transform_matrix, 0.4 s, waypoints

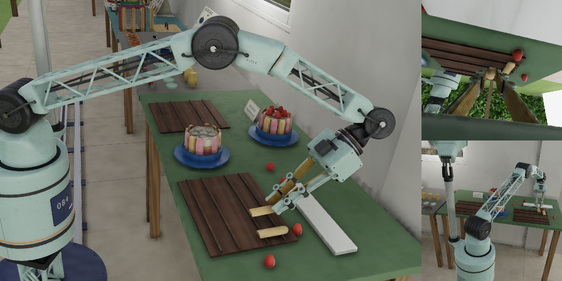R 851 -53 71, -63 -38 -67, 55 -83 -5, 25. Base. Camera 837 -995 743, -17 86 -47, 97 23 7
matrix: 0.540 0.553 -0.634 0.851 0.402 -0.832 -0.382 -0.053 -0.739 -0.049 -0.672 0.071; gripper: 0.025
base: 0.000 0.000 0.000

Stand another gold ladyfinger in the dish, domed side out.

matrix: 0.386 0.687 -0.615 0.811 0.759 -0.616 -0.212 -0.017 -0.525 -0.385 -0.759 0.101; gripper: 0.021
